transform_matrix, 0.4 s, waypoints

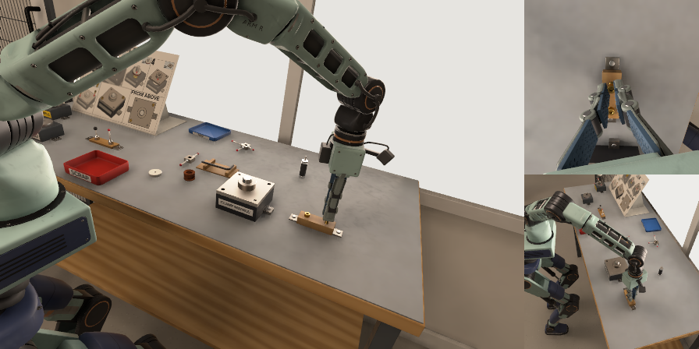R 485 -405 56, 0 0 -100, -90 -44 0, 11. Base. Camera -116 -554 468, 76 43 -49, 54 -83 11
matrix: 0.444 -0.896 0.003 0.485 -0.896 -0.444 -0.003 -0.405 0.004 -0.001 -1.000 0.056; gripper: 0.011
base: 0.000 0.000 0.000

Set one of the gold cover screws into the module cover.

matrix: 0.608 -0.794 -0.002 0.483 -0.794 -0.608 -0.003 -0.356 0.002 0.003 -1.000 0.104; gripper: 0.000
